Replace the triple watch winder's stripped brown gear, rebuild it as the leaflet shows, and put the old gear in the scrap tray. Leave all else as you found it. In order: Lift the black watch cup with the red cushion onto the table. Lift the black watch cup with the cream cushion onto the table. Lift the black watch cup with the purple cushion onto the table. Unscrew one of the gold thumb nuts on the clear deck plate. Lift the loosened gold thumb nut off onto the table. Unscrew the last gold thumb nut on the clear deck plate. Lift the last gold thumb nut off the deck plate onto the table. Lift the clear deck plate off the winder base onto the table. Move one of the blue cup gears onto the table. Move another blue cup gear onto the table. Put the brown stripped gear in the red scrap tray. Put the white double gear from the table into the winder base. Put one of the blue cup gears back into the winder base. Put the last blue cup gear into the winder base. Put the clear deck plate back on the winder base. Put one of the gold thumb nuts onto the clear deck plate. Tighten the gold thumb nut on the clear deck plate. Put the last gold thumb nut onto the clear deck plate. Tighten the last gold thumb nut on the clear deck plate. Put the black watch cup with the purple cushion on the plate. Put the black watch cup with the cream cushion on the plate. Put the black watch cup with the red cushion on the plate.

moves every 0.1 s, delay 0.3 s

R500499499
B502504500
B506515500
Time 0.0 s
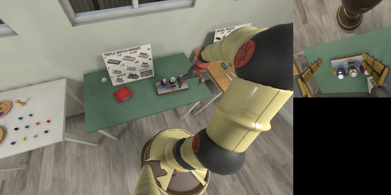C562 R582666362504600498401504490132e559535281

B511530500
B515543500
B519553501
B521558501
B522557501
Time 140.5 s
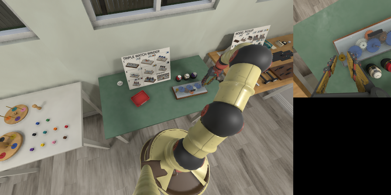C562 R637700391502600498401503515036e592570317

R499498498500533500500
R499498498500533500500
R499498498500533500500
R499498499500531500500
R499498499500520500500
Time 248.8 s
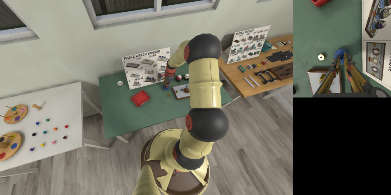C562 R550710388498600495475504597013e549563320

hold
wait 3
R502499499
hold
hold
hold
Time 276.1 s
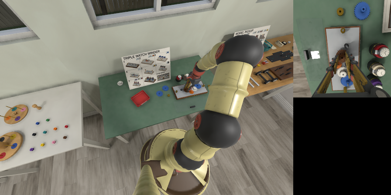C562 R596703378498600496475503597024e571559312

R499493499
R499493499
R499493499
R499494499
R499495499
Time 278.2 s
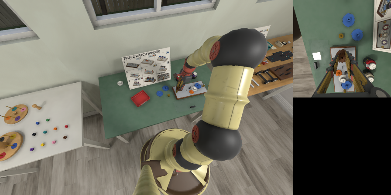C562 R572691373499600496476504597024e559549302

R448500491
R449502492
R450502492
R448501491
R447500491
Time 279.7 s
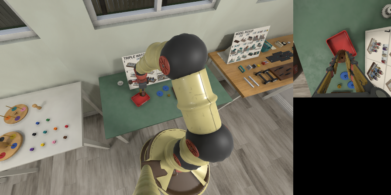C562 R495694361499600496475504597024e526549298

R503523501
R502517500
R501511499
R500506499
R501502499
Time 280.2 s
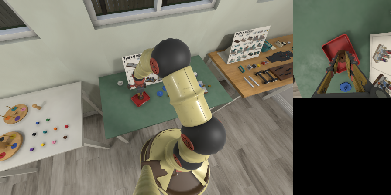C562 R492707361498600495475504597024e521556304

hold
hold
hold
hold
hold
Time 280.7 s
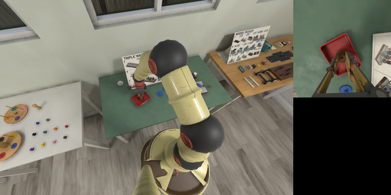C562 R492710361498600496475504597024e520559306

hold
R502498499
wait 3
R501499499
hold
R501500499
R501500499
R501501499
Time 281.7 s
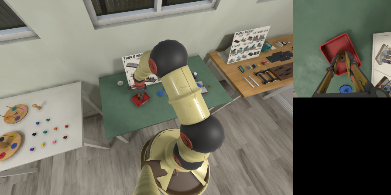C562 R493710361498600496475504597024e520558307

R500501500
R500501500
R500500499
R500500499
R501500499
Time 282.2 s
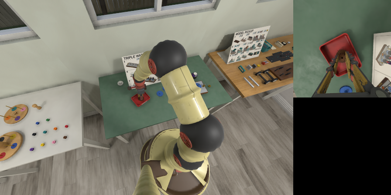C562 R492712361498600495475504597024e520559307

R501498499
hold
hold
hold
hold
hold
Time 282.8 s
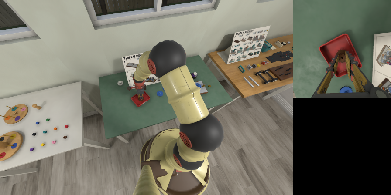C562 R492712361498600496475504597024e519559307

R501498499500500500518
hold
hold
hold
hold
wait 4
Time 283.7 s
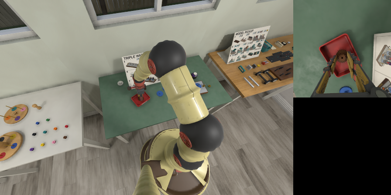C562 R492712361499600495475504597041e519559307

hold
R502498499
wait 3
R501495499
R501490499
R501481500
R501475500
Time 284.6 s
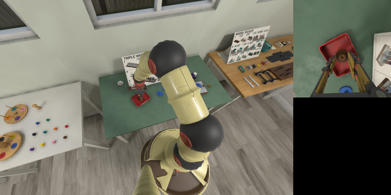C562 R492712361499600495475504597042e519559307

R500467500
R496466499
R486472502
R475483506
R465492510
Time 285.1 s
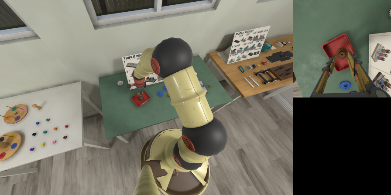C562 R492703361498600496475504597042e522554303

R460497512
R459497512
R460496511
R459496513
R458497514
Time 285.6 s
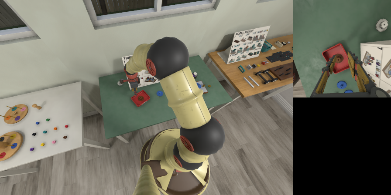C562 R479695365499600495475504597042e517554302

R458497514
R459496514
R465497518
R472498525
R481501533
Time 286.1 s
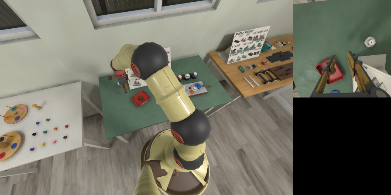C562 R458694372499600495475505597042e506561307

R488503539
R492503542
R492501541
R493503536
R495507529
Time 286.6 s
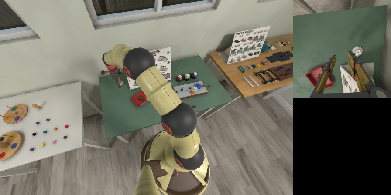C562 R445695386499600495475505597042e498572316

R499513518
R500516508
R501516502
R501514500
R502510500
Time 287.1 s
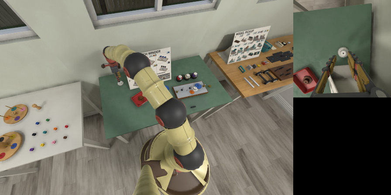C562 R442699402499600495476505597042e495585325

R503506500
R502501500
hold
hold
hold
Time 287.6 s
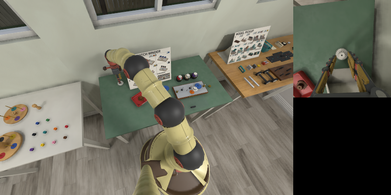C562 R442706403499600495475504597042e495589327

R501499498
R501501498
R501503498
R501504499
R501504499
R501504499
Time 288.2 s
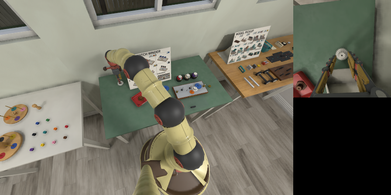C562 R442707403499600495475504597042e494590327

R502505498
R502505498
R502505498
R501504499
R501503499
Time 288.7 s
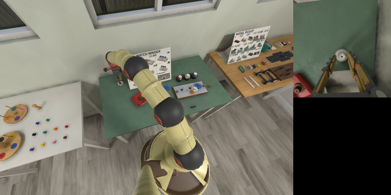C562 R442710403499600495475504597042e494591328

R501501499
hold
hold
hold
hold
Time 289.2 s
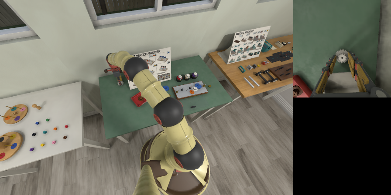C562 R442713403499600495475504597042e494593328

R501498499500500500478
hold
hold
hold
hold
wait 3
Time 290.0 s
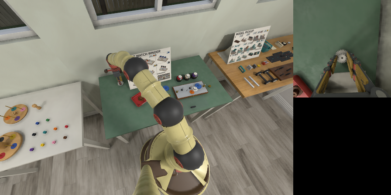C562 R442713403499600495475504597031e494593329

hold
R501498499501500500494
hold
R501498498500500500500
hold
R502498499
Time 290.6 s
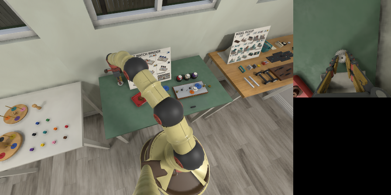C562 R442713403499600496475504597024e494593328

hold
hold
hold
hold
hold
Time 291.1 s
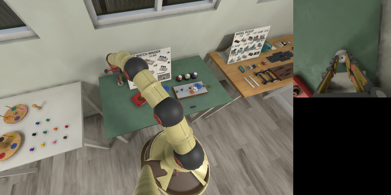C562 R442713403499600496475504597024e494593328

R501494499
R501490500
R500482500
R501475500
R501466499
R502461496
R503462488
R506468477
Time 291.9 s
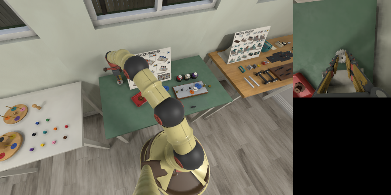C562 R442707403499600496475504597024e494590327

R511479463
R515487452
R517492449
R518493452
R525495463
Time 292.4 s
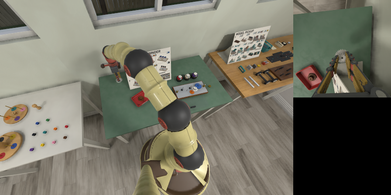C562 R444692395498600496475503597024e498576319

R534497474
R545497488
R552496496
R554497500
R553498501
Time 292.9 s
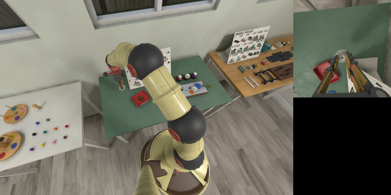C562 R455690375499600496475503597024e506561308

R552499500
R552498500
R553496501
R554496500
R554498500
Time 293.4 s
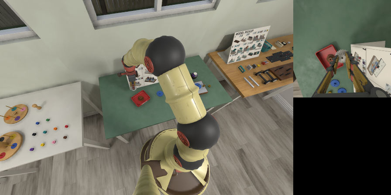C562 R480690374498600495475504597024e518555305

R553499500
R553497500
R553496500
R553496501
R553498502
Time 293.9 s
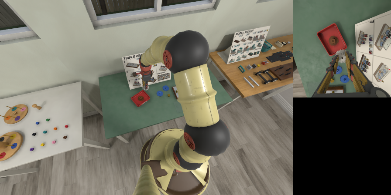C562 R506689375498600496475504597024e530550303

R554500502
R555500502
R554499502
R553498502
R552498501
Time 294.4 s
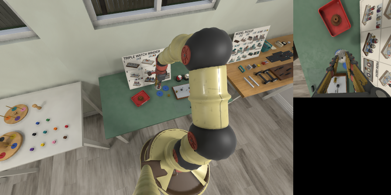C562 R532689376498600496475504597024e542548302

R552498501
R553497500
R554497499
R554497499
R553498500
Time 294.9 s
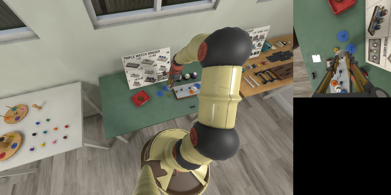C562 R558689377498600496475504597024e553548303

R550498502
R544499502
R536502502
R527508501
R516514501
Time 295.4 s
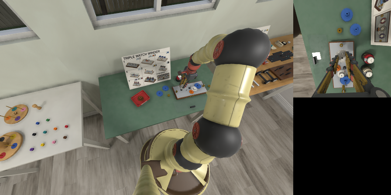C562 R584689377498600496475504597024e564550304

R506517500
R501517499
R499514498
R499510498
R500505499
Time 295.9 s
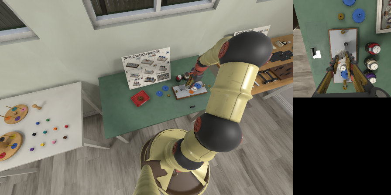C562 R596694378498600495475504597024e570554308

R500501499
hold
hold
R499498499
hold
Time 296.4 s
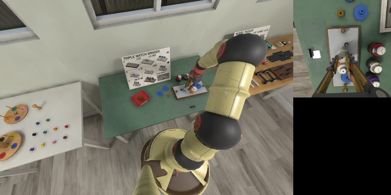C562 R596699378499600496475504597024e571557310

hold
hold
hold
R498498499
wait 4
R499499499
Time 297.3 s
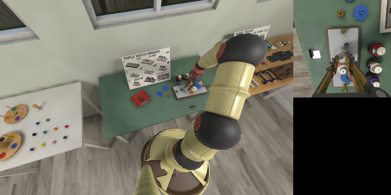C562 R596699378499600496475504597024e570556310

R499500499
R499501500
R499501500
R499501500
R499501499
R499501499
R499501498
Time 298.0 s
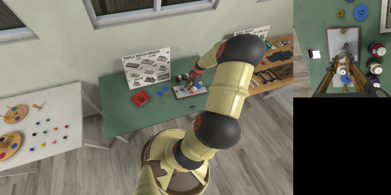C562 R596700378499600495475504597024e571557310

R499501499
R500501499
R500501500
R500501500
R499501499
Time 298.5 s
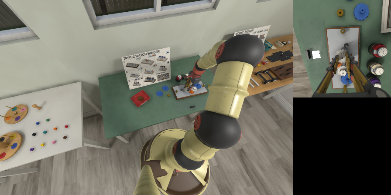C562 R596702378499600495476504597024e571558311

R499501499
R499501499
R499502499
R499502499
R499501499
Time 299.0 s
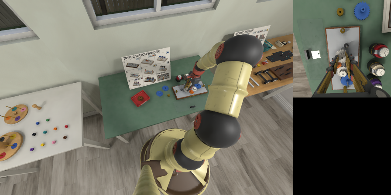C562 R596703378499600495475504597024e571559312

R499501499
R499501499
R500501499
R500500499
R500501499
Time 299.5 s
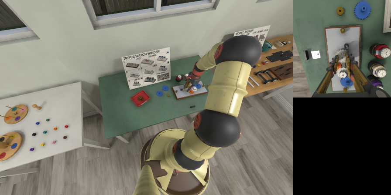C562 R596705378499600495475504597024e571559313

R500501499
R500502499
R500501499
hold
R499499499
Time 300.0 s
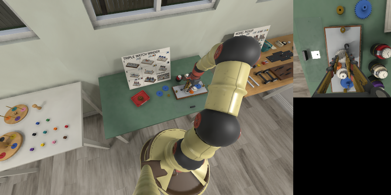C562 R596706378499600495475504597024e572560313

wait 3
R500500499
R500501500
R499501500
R499498499
hold
hold
